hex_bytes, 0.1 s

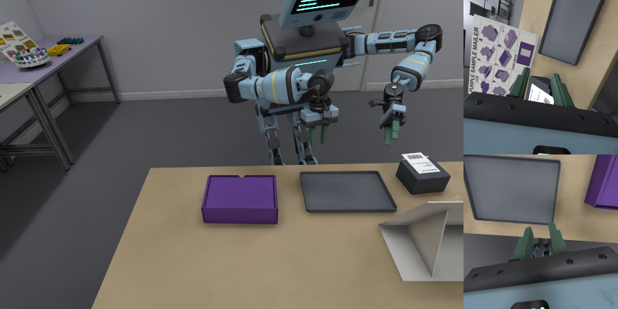R 259 587 835, 4 99 -10, -97 1 -23, 30. L 551 643 905, -28 46 -84, -5 87 49, 40. Base. Camera 782, -4 60 80, 100 6 0

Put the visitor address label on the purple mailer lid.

800800800800800800BB3800800800800800800A347C4884824
